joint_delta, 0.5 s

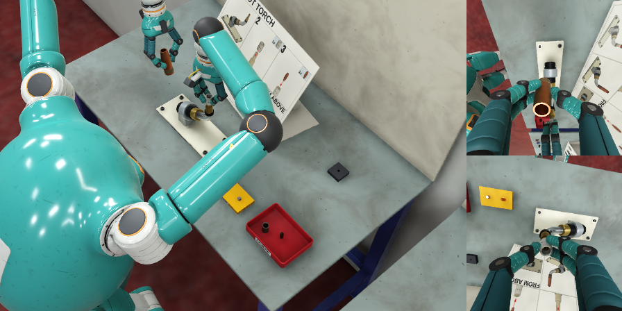R joints 131 31 -76 85 108 -94 -22, 446 77 1006, 0 0 -100, -28 96 0, 8, tips 0 -13 145, 12 11 146, -12 13 147. L joints 133 96 -88 118 -57 83 50, 414 243 1027, 0 -26 -97, 100 0 0, 13, tips 0 16 145, 12 -12 146, -12 -16 146. Torso joints 398. Base. Camera -132 -826 2233, 35 47 -81, 82 -57 2

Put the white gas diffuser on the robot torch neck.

R492499497507493507503492t500512495i500492497m500488495 L500500500500500500500487t500470484i500521490m500530484
